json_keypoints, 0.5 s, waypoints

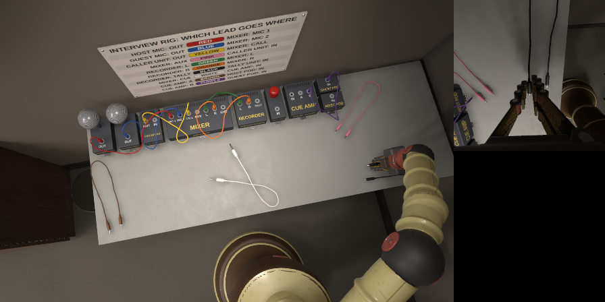R 595 -328 81, 11 -1 -99, -95 -31 -10, 10. Base. Camera 327 219 1294, 21 3 -98, 11 -99 -1
{"arm": {"points": [582.0, -326.7, 200.7, 609.1, -323.5, 82.8, 580.2, -332.9, 79.9]}, "base": [0.0, 0.0, 0.000]}

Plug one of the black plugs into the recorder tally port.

{"arm": {"points": [580.7, -240.6, 244.2, 627.4, -251.4, 133.8, 611.3, -262.5, 129.8]}, "base": [-0.1, 0.1, 0.000]}
